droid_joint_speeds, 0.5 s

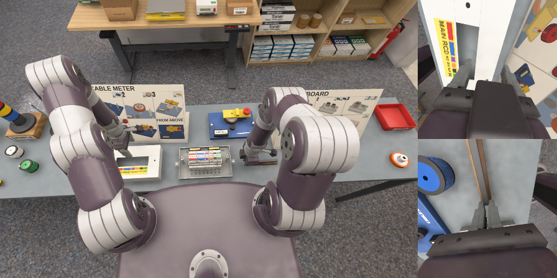R joints 5 26 82 69 0 3 -93, 320 -210 35, 0 0 -100, -100 3 0, 10. L joints 21 67 -9 113 -1 8 67, 409 325 95, 0 0 -100, 100 -4 0, 68. Torso joints 845. Base. Camera 7 -5 901, 46 -4 -89, -8 -100 0

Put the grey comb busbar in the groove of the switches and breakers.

[-0.17, -0.68, -0.11, 0.58, 0.00, 0.21, 0.18, 1.00, 0.00, 0.00, 0.00, 0.00, 0.00, 0.00, 0.00, 0.27, 0.000, 0.000, 0.000, 0.000]
